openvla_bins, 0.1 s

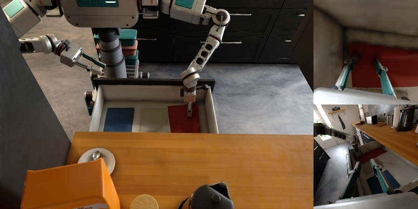R -277 -176 1121, 90 42 13, -27 75 -60, 36. L 194 27 1351, 11 64 76, -12 77 -63, 60. Camera 1791, 0 -63 -77

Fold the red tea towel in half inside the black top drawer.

128 128 128 128 128 128 64 129 126 125 129 140 146 101
